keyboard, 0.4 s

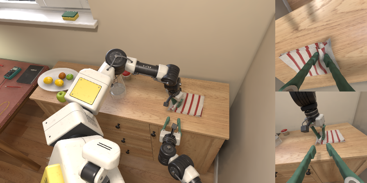R 99 937 547, 23 37 90, 97 0 -25, 40. L 143 1012 717, 16 98 15, -69 0 73, 19. Camera 1038, -8 77 64, 99 11 0

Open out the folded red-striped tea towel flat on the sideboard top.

L> r3 x10
